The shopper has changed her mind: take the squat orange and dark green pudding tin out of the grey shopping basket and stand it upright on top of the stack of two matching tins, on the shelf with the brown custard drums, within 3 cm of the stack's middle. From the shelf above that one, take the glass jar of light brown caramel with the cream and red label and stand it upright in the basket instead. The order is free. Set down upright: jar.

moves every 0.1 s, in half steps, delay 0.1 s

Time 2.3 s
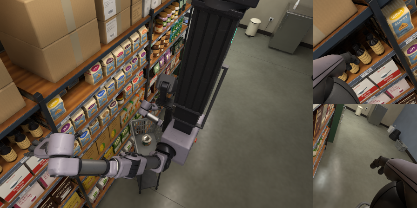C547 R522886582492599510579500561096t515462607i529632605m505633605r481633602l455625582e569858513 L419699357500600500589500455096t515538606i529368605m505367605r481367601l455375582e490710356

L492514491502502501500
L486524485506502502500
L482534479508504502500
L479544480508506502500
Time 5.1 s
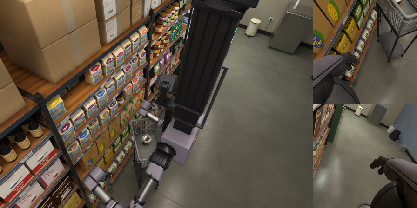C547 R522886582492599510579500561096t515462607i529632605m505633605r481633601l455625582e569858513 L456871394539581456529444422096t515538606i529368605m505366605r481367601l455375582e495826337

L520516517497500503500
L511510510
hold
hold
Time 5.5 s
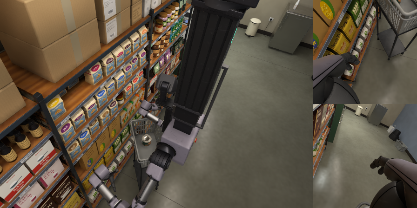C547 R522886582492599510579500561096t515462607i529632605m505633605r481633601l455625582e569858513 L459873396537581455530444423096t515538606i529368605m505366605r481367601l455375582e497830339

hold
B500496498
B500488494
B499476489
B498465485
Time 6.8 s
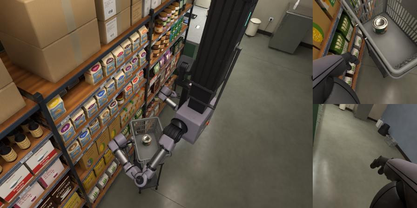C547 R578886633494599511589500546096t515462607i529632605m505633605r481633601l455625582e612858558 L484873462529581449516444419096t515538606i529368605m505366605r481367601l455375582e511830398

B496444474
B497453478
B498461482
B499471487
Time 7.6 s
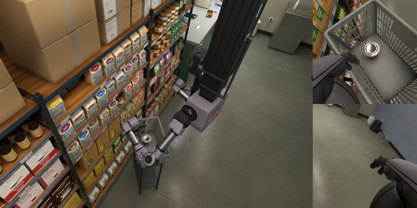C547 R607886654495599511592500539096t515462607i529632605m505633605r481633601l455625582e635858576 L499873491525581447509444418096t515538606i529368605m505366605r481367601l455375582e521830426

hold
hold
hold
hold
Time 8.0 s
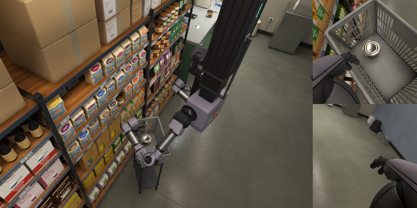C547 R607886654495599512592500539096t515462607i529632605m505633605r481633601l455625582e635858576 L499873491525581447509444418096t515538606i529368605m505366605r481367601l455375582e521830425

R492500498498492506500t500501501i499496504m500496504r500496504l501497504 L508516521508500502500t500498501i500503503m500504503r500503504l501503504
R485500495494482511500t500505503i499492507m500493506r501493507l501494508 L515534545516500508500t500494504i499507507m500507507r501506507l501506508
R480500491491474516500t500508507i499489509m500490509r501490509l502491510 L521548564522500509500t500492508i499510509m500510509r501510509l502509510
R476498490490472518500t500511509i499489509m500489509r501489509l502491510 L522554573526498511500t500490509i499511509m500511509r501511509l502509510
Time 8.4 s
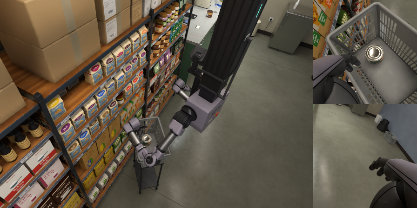C547 R604886653487599507587508549096t515466610i528625611m505627611r482627608l456620589e637858575 L501880499521587455512452413096t515533610i528374611m505373611r482373608l456380589e526836429

R472498489491470520500t500511508i499489509m500489509r501489508l502490509 L525558578528498511500t500492506i499506504m500506504r501506504l501504504
R473498487491470520500t500505503i499495504m500494504r501495504l501496504 L527560578527498513500t500495503i499506504m500505504r501505504l501504503
R473498487492468518500t500502501i499494503m500494503r501495504l501496503 L529560577527498513500m500504503r500504503l501503503
R471498486492468518500m500497502r500497502 L528558576527498513500
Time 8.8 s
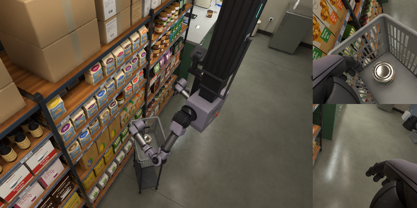C547 R597885650473596496571523566096t515475617i527616619m505617619r483618615l458612596e641859574 L507893517514595474516472405096t515525617i527382617m505381617r483381614l458389597e540848437

R470498484492470518500t500501500i500498501 L528560574527496515500t500499500i500501501
R471498484494470519500t500502500m500499501l500499501 L529562571525496514500t500499500
R471496484494468519500t500499500i500501500 L530568569523496514500t500499500i500502501m500501500
R472496482492468518500t500505502i500498501m500498500 L528574564521496513500i500501500m500499500
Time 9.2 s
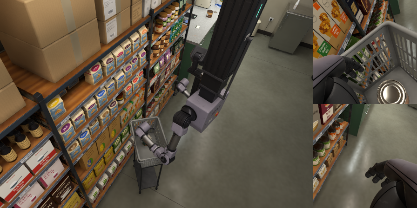C547 R590885646463591483550535579096t515477618i527614619m505615621r483615617l459610598e646859574 L513906533505599492521491403096t515523617i527384618m505383619r483383615l458388596e557856447

R468496481492468518500t500501500i500499500m500499500 L521586551516496509500m500499500
R468494481494470519500t500500499 L514594534510498508500i500499500m500499500
R469494479494470519500t500505502i500496502m500498501 L506596515
R471496480494468519500t500512504i500493503m500496501 L501594503
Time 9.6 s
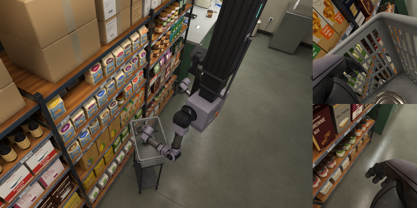C547 R583883641456584469525544586096t515479618i527612620m505613621r483615617l459609598e651858576 L516926542500600499522499403096t515523618i527384618m505382619r483383615l458388596e566859456

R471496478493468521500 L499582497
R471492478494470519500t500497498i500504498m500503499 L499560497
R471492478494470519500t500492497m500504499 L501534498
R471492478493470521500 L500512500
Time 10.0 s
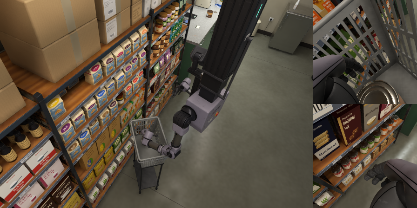C547 R577882635454576455497550587096t515483619i527611620m505613621r483615617l459609598e655856578 L516939541500600500522500403096t515523618i527384618m505382619r483383615l458388596e565860461

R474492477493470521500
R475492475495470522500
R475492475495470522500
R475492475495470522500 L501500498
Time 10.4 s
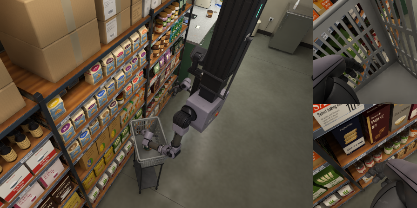C547 R571879629454567441470551581096t515480618i527613619m505614621r483615617l459609598e659855582 L516939541500600500522500403096t515523618i527384618m505382619r483383615l458388596e565860461

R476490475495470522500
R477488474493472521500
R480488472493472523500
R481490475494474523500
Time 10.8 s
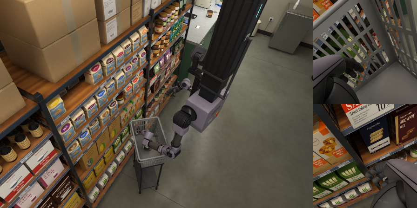C547 R566877623459557429445547569096t515480618i527613619m505614621r483615617l459609598e660853585 L516939541500600500522500403096t515523618i527384618m505382619r483383615l458388596e565860461

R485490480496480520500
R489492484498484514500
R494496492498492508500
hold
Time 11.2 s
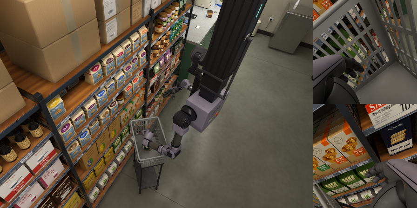C547 R564875619462551423433542561096t515480618i527613619m505614621r483615617l459609598e660853586 L516939541500600500522500403096t515523618i527384618m505382619r483383615l458388596e565860461

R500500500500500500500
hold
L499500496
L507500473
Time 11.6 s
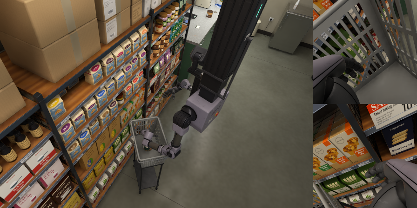C547 R563875619462551423432542561096t515480618i527613619m505614621r483615617l459609598e660853586 L516939541500600500522500403096t515523618i527384618m505382619r483383615l458388596e565860461

L514502450
L519512437500498500500
L514522444
L508530469
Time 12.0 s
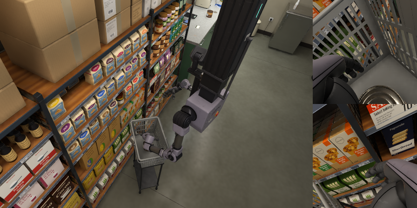C547 R563875619462551423433542561096t515480618i527613619m505614621r483615617l459609598e660853586 L519942529500600500523500403096t515523618i527384618m505382619r483383615l458388596e568858452

L503536490
L500532500
L500526500
L500514500
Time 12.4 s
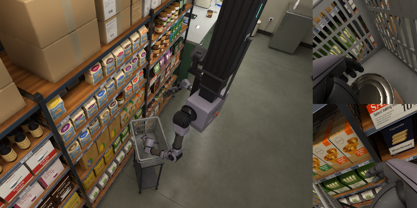C547 R563875619462551423433542561096t515480618i527613619m505614621r483615617l459609598e660853586 L519948528500600500523500403096t515523618i527384618m505382619r483383615l458388596e568859454

hold
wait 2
Lt500499500i500502501m500502501r500502501l500502501
Lt500496502i499506504m500506504r501505503l501505503
Lt500492504i499509506m500509506r501508505l502507505
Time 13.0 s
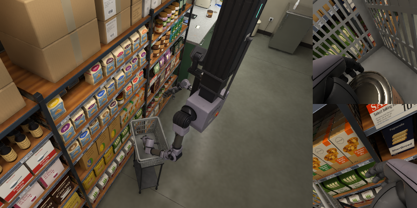C547 R563875619462551423433542561096t515480618i527613619m505614621r483615617l459609598e660853586 L519949528500600500523500403096t515522618i527385619m505384620r483385616l459390598e568859454

Lt500490505i499511506m500511505r501510505l502508506
Lt500493504i499511504m500511503r501511504l502509506
Lt500498501i499511502m500511501r501511502l502509505
Lt500502499i500499500m500498500r500505501l501504502
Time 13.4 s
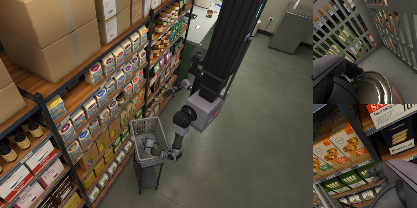C547 R563875619462551423433542561096t515480618i527613619m505614621r483615617l459609598e660853586 L519949528500600500523500403096t515517621i526397625m505398625r484398622l461401605e568859454

Lt500483505i500501501m500498500r500501500
Lt501470506i500507502m500501500
L500502500t501463506i499516504m500507501
Lt501468505i499520505
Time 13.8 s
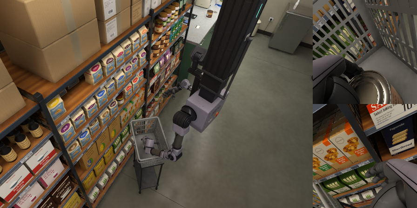C547 R563875619462551423433542561096t515480618i527613619m505614621r483615617l459609598e660853586 L519949528500600500523500403096t515508624i526393624m505398625r484399622l461402605e568859454

Lt501473503i498523505m500507501r500502500l500501501
Lt502475503i498524505m500508501
hold
hold
R496498499498500499500 L499488502
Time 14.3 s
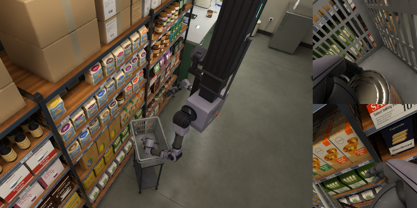C547 R563875619462551423433542561096t515480618i527613619m505614621r483615617l459609598e660853586 L519949528500600500523500403096t514508624i526395624m505399626r485401622l461403606e568859454

R492498498496498499500 L499470502
R488498498494498500500 L497446501
R486496498492498499500 L497426501
R487496496492498498500 L500406500
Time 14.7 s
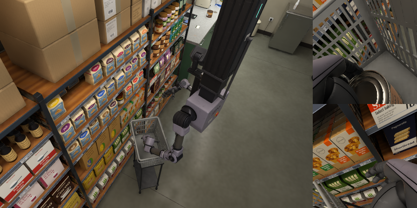C547 R561874619463547420432545558096t515480618i527613619m505614621r483615617l459609598e656853587 L519939528500600500523500403095t514507624i526395624m505399626r485401622l461403606e569858449

R485496495492498498500 L499394502503500499500
R483496494492498498500 L498392499
R479494493490498499500 L498392499t504474504i498521505
R479494493490498499500 L501398517500504494500
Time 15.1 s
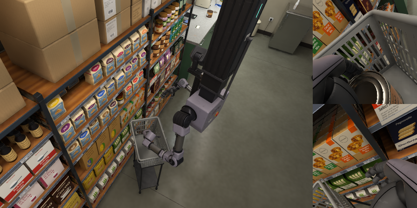C547 R558873617465543417432549554096t515480618i527613619m505614621r483615617l459609598e651854587 L519916528500600501524501403096t514507624i526395624m505399626r485401622l461403606e567854440

R481492494490498497500 L505404537502508486500
R480492496490498497500 L507418561506514477500t502473503i498521503m500511500r500501500l500501500
R480494496490498497500 L509434575507518473500t499483499i500506499m500504499r500503500l501503501
R480496496489498496500 L511444583508520469500i500502498m500503499
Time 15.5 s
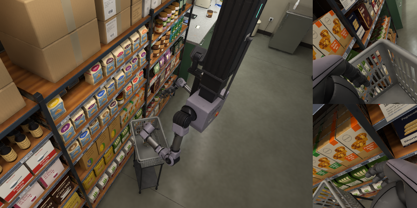C547 R554871616467537413432555549096t515480618i527613619m505614621r483615617l459609598e645854588 L521898540514599503515501401051t517479628i523419629m505408626r485402622l462404606e560857448

R481494494490498497500 L511450582510520470500t498526496i502481496m500496499l499495498
R489496496494498498500 L507468551506514481500t498528497i502484498l499497499
L503488518t499506497i499507498m500514500r501516500l503514503
Lt499494498i499513499m500513500r501515500l503516505
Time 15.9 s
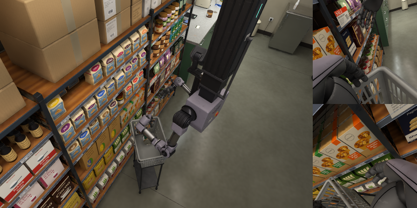C547 R551870615469533411432558545096t515480618i527613619m505614621r483615617l459609598e641854588 L523891551528596505505504400075t515497625i525407626m505408625r485407622l462405607e555859462

Lt500494499i499509499m500508500r501509500l502509503
Lt500505500i500495500m500495500r500496500l499498500
Lt500510500i501491500m500490500r499491500l499496500
Lt500511500i501489500m500489500r499489500l499494499
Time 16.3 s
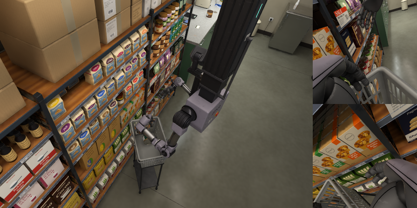C547 R551870615469533411432558546096t515480618i527613619m505614621r483615617l459609598e641854588 L523891551528596505505504400066t515494625i524413626m505412626r486412622l463412609e555859462

Lt500509500i501492500m500492500l499495498
Lt500505500l499495498
hold
B500505505
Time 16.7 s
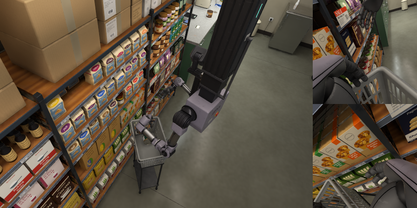C547 R551870615469533411432558546096t515480618i527613619m505614621r483615617l459609598e641854588 L523891551528596505505504400083t515502624i525405626m505405626r485405622l463408608e555859462

Lr500499500 B499515515
B497528527
B495541538
B494551547
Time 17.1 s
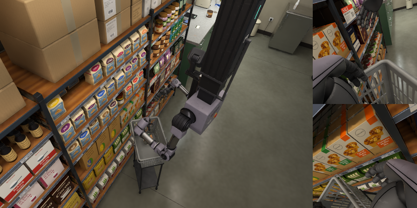C547 R538870602475533409429558541096t515480618i527613619m505614621r483615617l459609598e629854581 L515891536527596507512504401083t515502624i525405626m505405626r485404622l462407608e553859449

B494558554
B493562559
B492563560
B492563560
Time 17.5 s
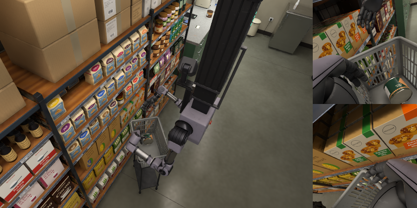C547 R508870565491533406423558528096t515480618i527613619m505614621r483615617l459609598e601854561 L496891496526596512529504404083t515502624i525405626m505405626r485404622l462407608e549859417

B492559557
B494552550
B495544543
B496533531
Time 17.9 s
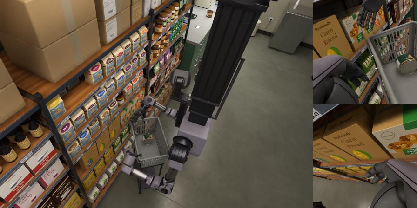C547 R487871527506533406420558515096t515480618i527613619m505614621r483615617l459609598e580854539 L487891458524596515544504410083t515502624i525405626m505405626r485404622l462407608e551859389

B498521520
hold
hold
hold
